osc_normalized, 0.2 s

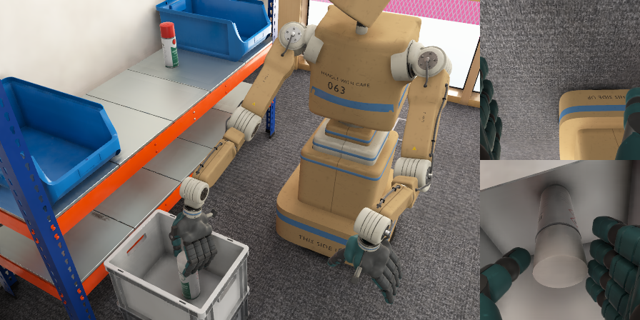R 773 -311 363, 28 -2 -96, 26 96 6, 72, tips 0 -50 180, 43 47 183, 14 47 183, -14 47 183, -43 47 183. L 626 242 456, -22 0 -98, 0 -100 0, 156, tips 0 97 180, 43 -93 183, 14 -93 183, -14 -93 183, -43 -93 183. Camera 1519 347 1539, -68 -40 -61, -49 87 -2

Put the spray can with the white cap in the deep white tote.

[0.000, 0.002, 0.006, 0.000, 0.000, 0.000, 0.05, 0.000, 0.007, 0.001, 0.000, 0.013, 0.000, 0.000, 0.008, 0.000, 0.000, -0.001, 0.000, 0.000, 0.013, 0.000, 0.000, 0.000, 0.000, 0.000, 0.000, 0.000, -1.00, 0.000, 0.000, 0.000, 0.000, 0.000, 0.000, 0.000, 0.000, 0.000, 0.000, 0.000, 0.000, 0.000, 0.000, 0.000]
